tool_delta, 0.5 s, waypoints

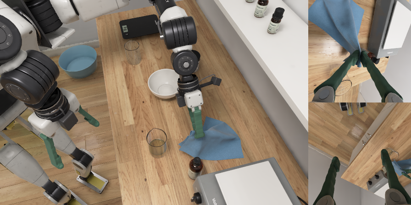R -240 554 293, 0 100 0, 53 0 85, 124. L 103 707 391, 19 85 -49, 16 -52 -84, 2. Camera 828, -5 80 60, 100 6 0

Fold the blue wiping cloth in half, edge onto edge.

R500500500 L500500502500501500498
